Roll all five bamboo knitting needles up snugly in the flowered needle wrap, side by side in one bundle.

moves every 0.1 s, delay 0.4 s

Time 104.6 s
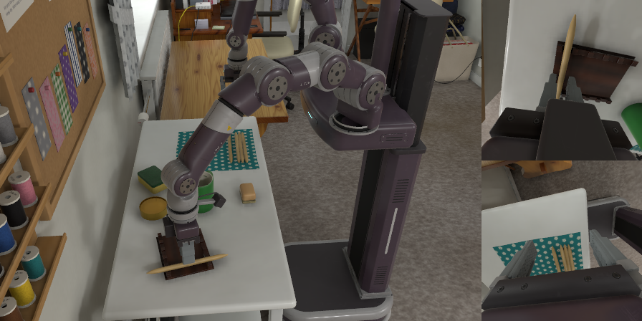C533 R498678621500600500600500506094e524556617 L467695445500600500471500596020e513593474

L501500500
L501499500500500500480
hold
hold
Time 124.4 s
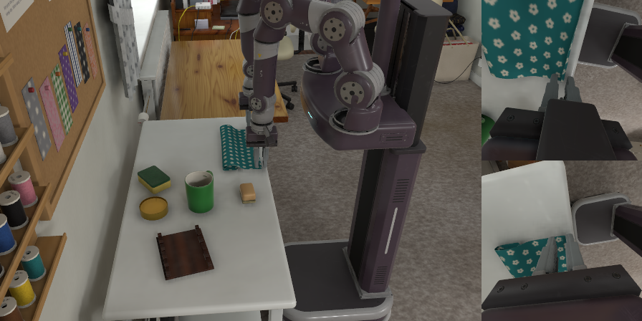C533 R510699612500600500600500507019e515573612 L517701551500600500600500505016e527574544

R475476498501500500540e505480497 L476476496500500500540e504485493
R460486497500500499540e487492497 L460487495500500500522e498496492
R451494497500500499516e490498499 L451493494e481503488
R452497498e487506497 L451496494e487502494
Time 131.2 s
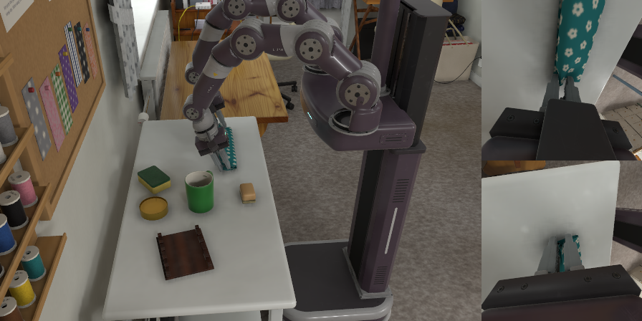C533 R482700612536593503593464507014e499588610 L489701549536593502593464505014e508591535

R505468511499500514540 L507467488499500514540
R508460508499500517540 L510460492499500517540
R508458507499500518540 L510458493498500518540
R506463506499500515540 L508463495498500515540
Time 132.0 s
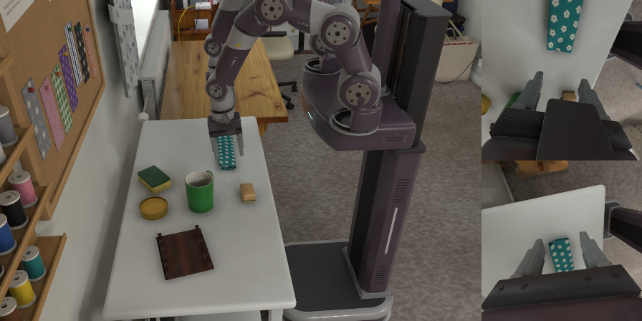C533 R485682620511599501599489507062e514566616 L492684540511599501599489506065e522568529

hold
hold
hold
hold
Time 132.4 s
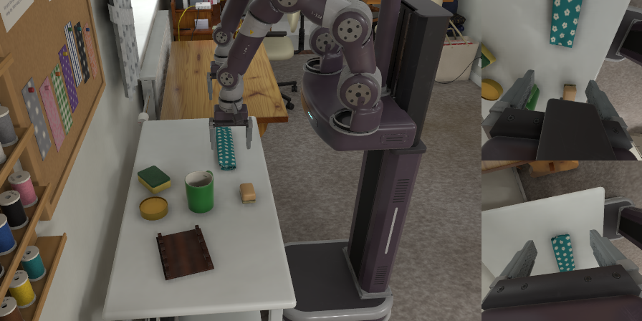C533 R486674621499600500600501507094e523558617 L493676539500600500600500505094e531560528

hold
hold
hold
hold
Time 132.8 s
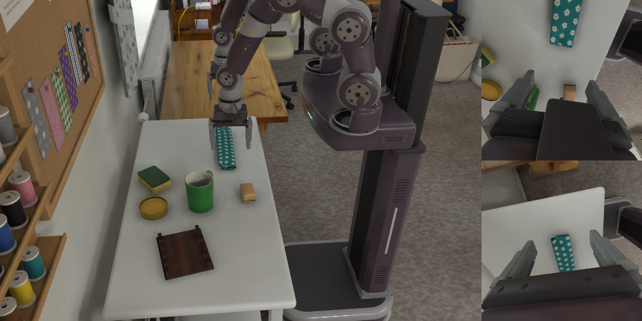C533 R486674621499600500600501507094e523558617 L493676539500600500600500505094e531560528

hold
hold
hold
hold
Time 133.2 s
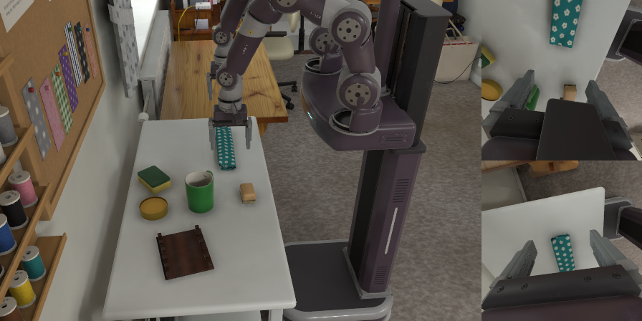C533 R486674621499600500600501507094e523558617 L493676539500600500600500505094e531560528

hold
hold
hold
hold
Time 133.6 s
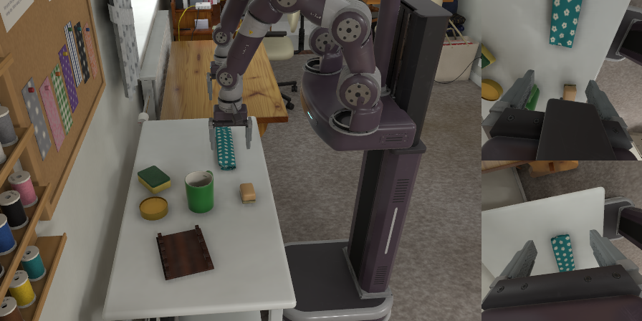C533 R486674621499600500600501507094e523558617 L493676539500600500600500505094e531560528

hold
hold
hold
hold
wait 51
done
